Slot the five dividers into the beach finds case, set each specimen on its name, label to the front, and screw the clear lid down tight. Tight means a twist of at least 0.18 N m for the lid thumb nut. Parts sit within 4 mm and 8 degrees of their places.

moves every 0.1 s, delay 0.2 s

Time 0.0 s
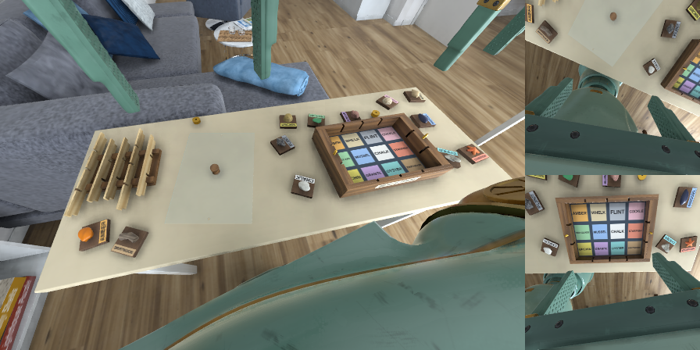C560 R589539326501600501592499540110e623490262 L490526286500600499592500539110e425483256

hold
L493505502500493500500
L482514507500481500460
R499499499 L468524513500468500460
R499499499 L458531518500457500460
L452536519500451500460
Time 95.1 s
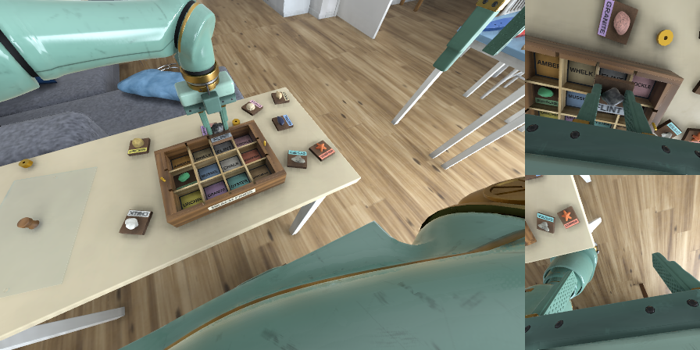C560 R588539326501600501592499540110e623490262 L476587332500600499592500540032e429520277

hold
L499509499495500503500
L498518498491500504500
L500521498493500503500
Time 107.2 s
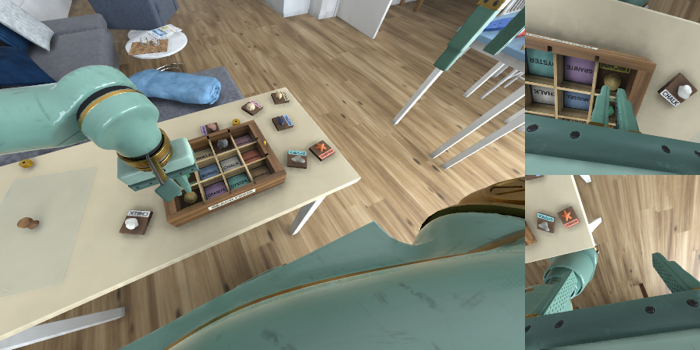C560 R589539326501600501592499540110e623490262 L460589291500600500408500461004e394526259

hold
L500500500
hold
hold
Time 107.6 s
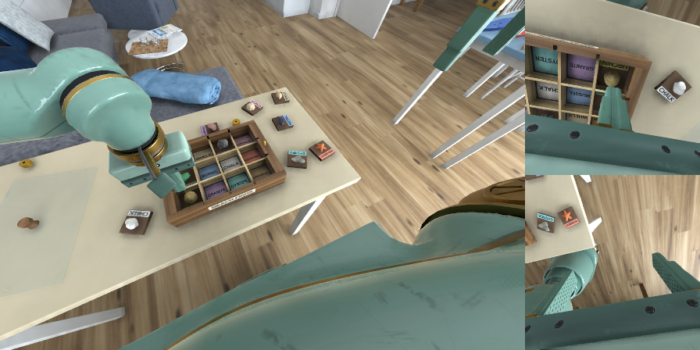C560 R589539326501600501592499540110e623490262 L460587290500600500408500461000e395525259

hold
L490495494500504500500
L479490488500509500540
L466490481500514500540
L457495475500517500525
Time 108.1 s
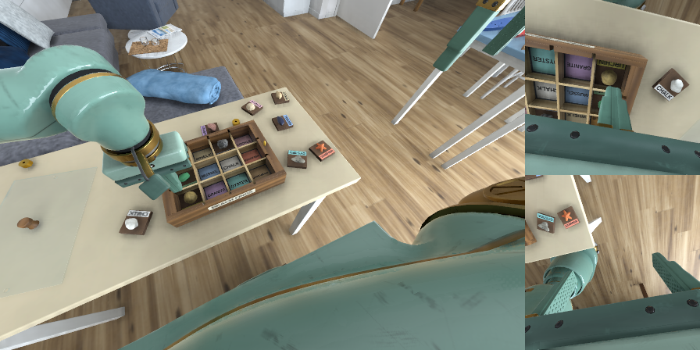C560 R588539326501600501592499540110e623490262 L456585288500600500406500467018e391523255

L452501473500519500500
L454507474499518500500
L463514479499516500500
L474519485499513501500
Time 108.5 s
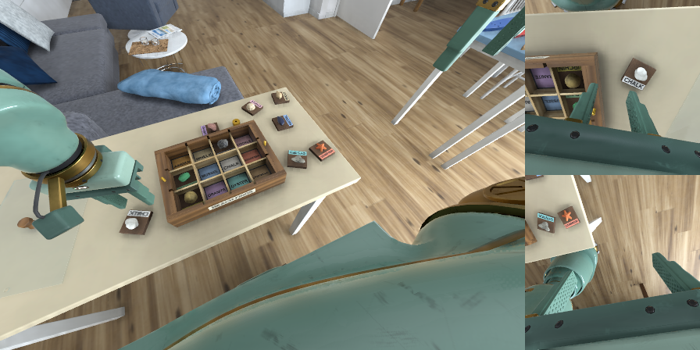C560 R589539326500600501592499540110e623490262 L437585278500600500400500492043e378523235

L485521491499510501500
L492518496500507500500
L497511498500504500500
hold
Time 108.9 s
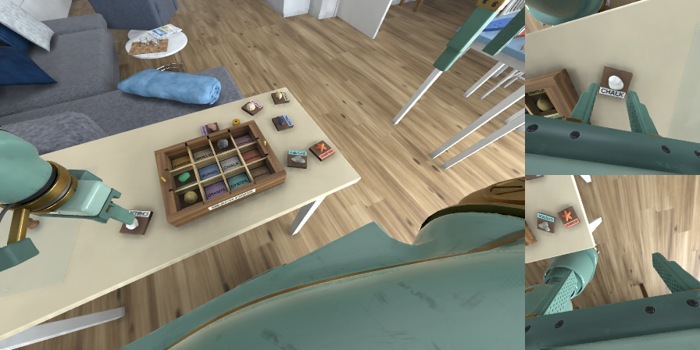C560 R588539326501600501592499540110e623490262 L429593274500600500400500508043e375527226

hold
L500500500
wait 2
L498511501
L496521503500499500500
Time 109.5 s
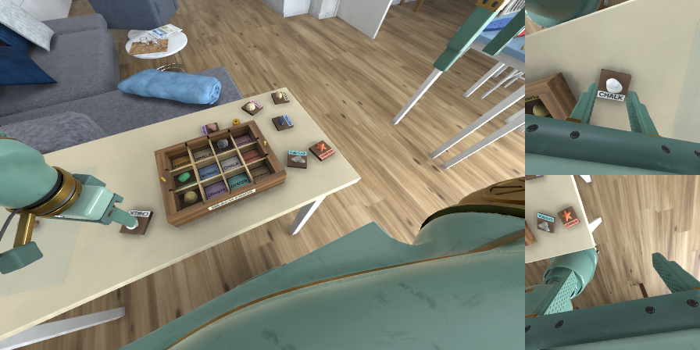C560 R589539326501600501592499540110e623490262 L429594274500600500400500509043e375527226

L497523503
L499518501e500506503
L500514499
L500510499
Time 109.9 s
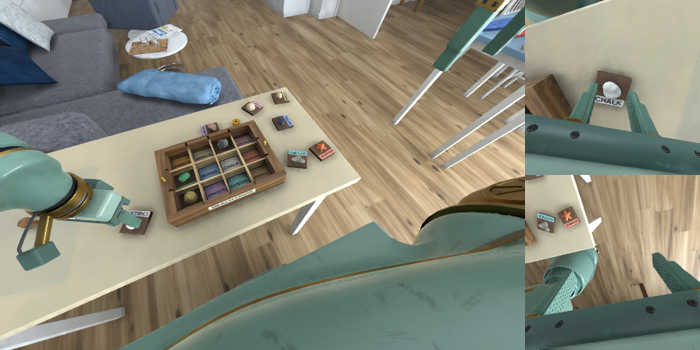C560 R589539326501600501592499540110e623490262 L428602275500600500400500508043e375531228

L500506499
hold
hold
hold
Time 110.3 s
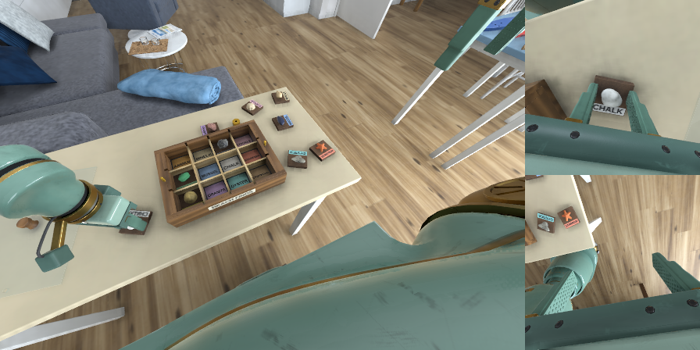C560 R589539326501600501592499540110e623490262 L428605275500600500400500508043e375532228

L500499500500500500460
L500499500500500500460
L500499500500500500460
L500500500500500500490
L500497500500500500490
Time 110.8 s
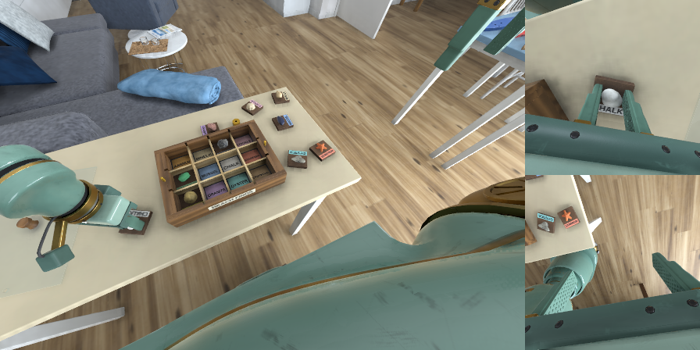C560 R589539326501600501592499540110e623490262 L428605275500600500400500508030e375532228

L501492499500500500490
L501485499
L500478499
L500479500
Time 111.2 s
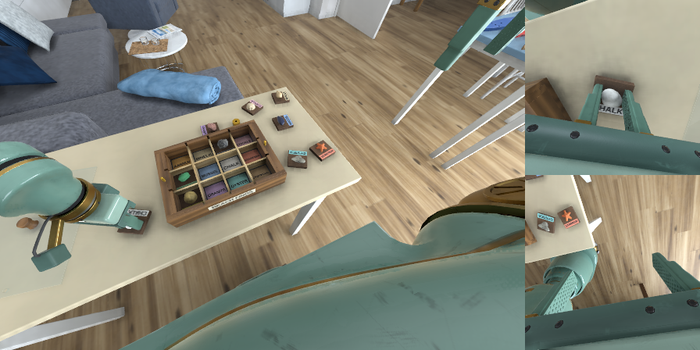C560 R589539326501600501592499540110e623490262 L428602275500600500400500508030e375530227

hold
hold
L500500499
hold
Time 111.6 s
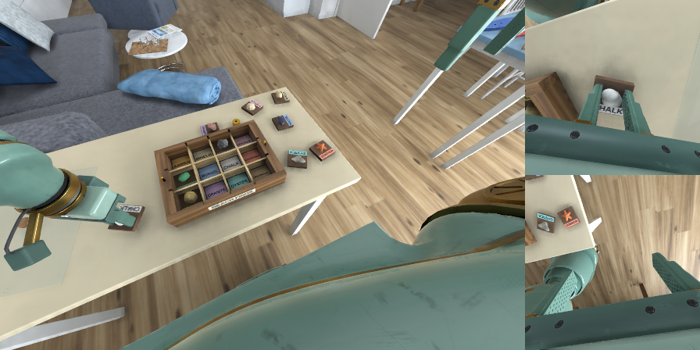C560 R589539326501600501592499540110e623490262 L428597275500600500400500508030e375528227

L503491502501508500500
L507477506501522500500
L515470512500536500500
L526473521499545500500
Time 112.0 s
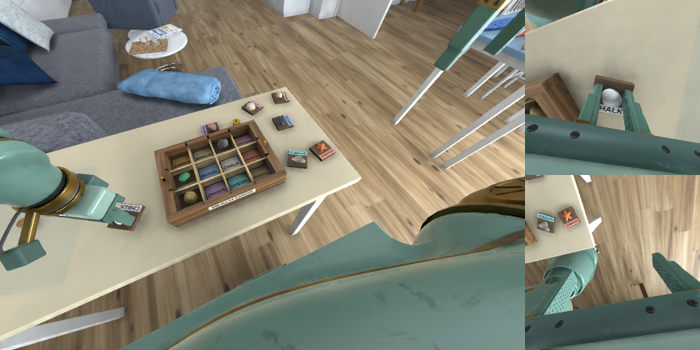C560 R589539326501600501592499540110e623490262 L429592276500600500403500522030e375525228

L535481528499550500500
L539488531500551500500e529481545
L540493532501552500500
L540497532501552499500
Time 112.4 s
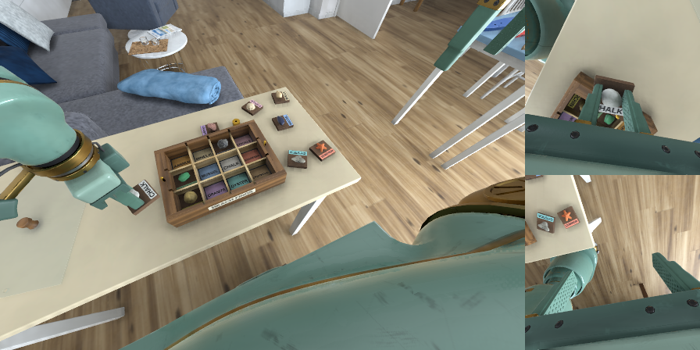C560 R589539326501600501592499540110e623490262 L442584286500600499440500580030e385517244

L540499532500552499500
L540500533500552499500
L540500533501552499500
L540501533501552499500
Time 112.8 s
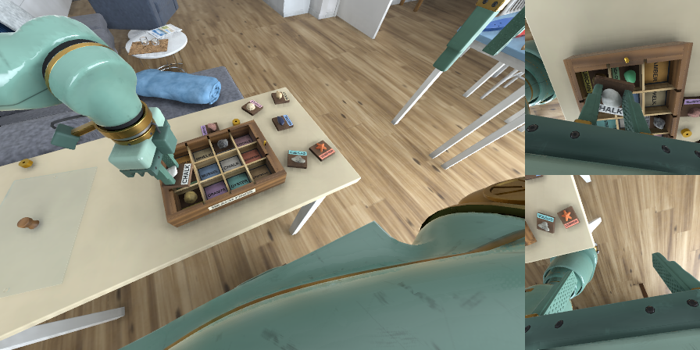C560 R589539326501600501592499540110e623490262 L460583300500600499512501599030e400513260

L538502531501549500500
L535503528501545500500
L529505523501538500500
L521507517501530499500
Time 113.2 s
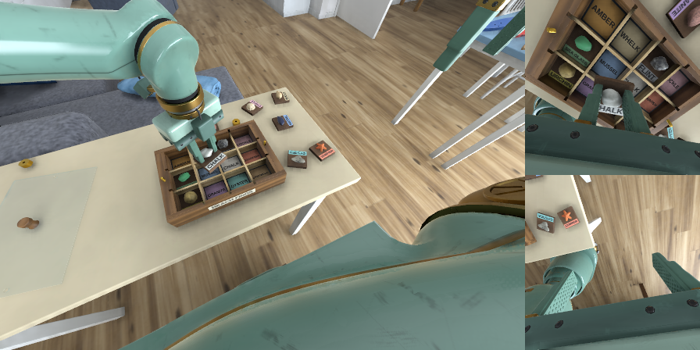C560 R588539326501600501592499540110e623490262 L476584313500600499575501566030e418513272

L512507511500519499500
L504504505500509500500
hold
L500500499501500500500
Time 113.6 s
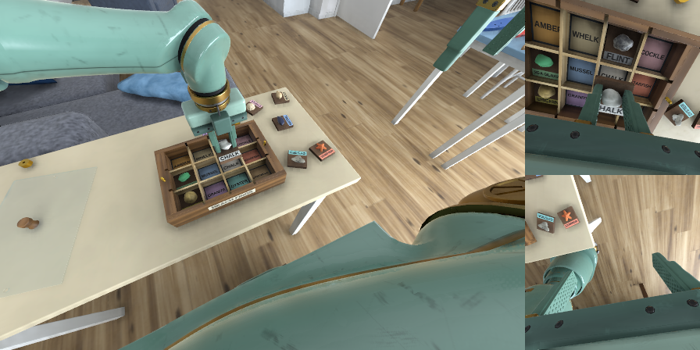C560 R589539326501600501592499540110e623490262 L482587318500600499591500541030e425515275

hold
hold
L498508501502499505500
L496517502503499509500
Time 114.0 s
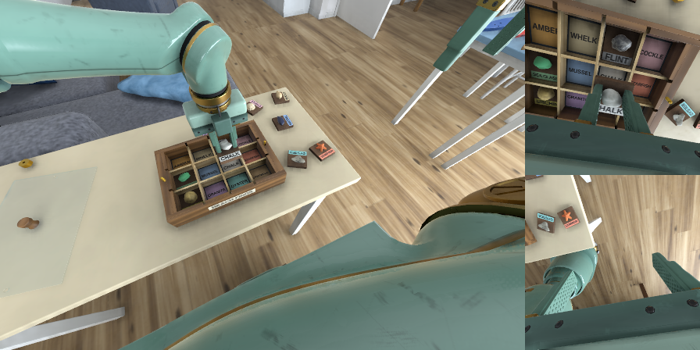C560 R589539326501600501592499540110e623490262 L482587318500600500591500541030e425515275

L498520501503500508500
L500518500
L503511498
L505504498500500499500
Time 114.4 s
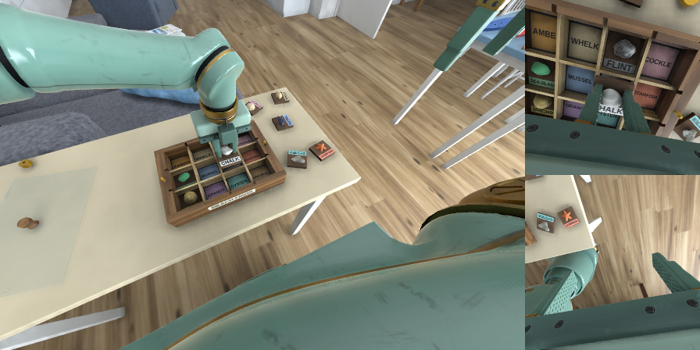C560 R588539326501600501592499540110e623490262 L482594318491599503591507541030e429517277

L504504498498500495500
L500508499497500491500
L499512499497500492500
L499514499
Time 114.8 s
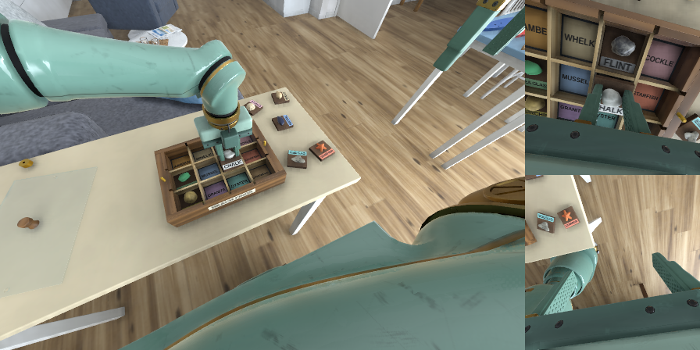C560 R589539326501600501592499540110e623490262 L482597318497600502591502541030e427521277

L499512499
L499509499
L500505499
hold
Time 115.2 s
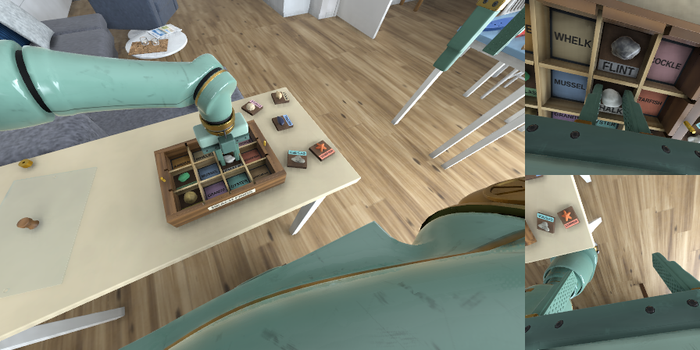C560 R588539326501600501592499540110e623490262 L482602318500600500591500542030e425525277

hold
L500501499500500500514
L500501499500500500506
L500500500
